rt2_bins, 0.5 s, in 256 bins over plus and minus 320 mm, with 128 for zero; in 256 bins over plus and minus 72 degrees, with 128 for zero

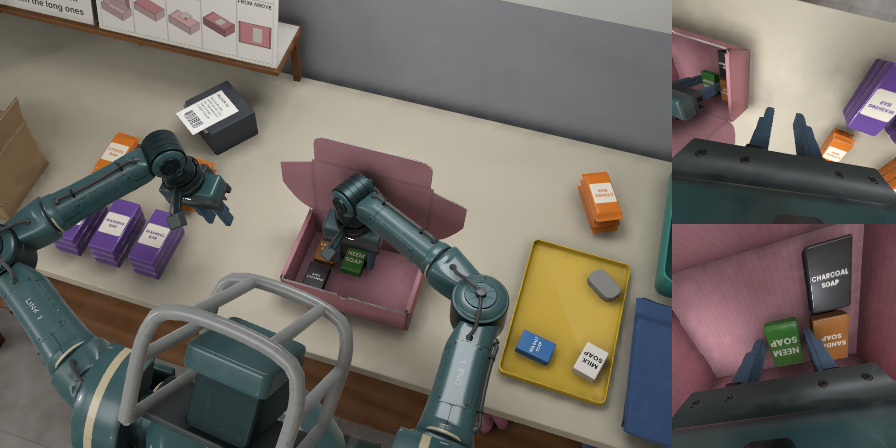R 518 14 22, -1 -1 -100, 1 100 -1, 53. L 454 257 149, 14 -24 -96, 2 97 -24, 28. Base. Camera -224 -235 1305, 52 20 -83, 32 -95 -3

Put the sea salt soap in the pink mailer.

0 107 104 157 128 128 180 132 128 128 128 128 128 128 190 128 128 128
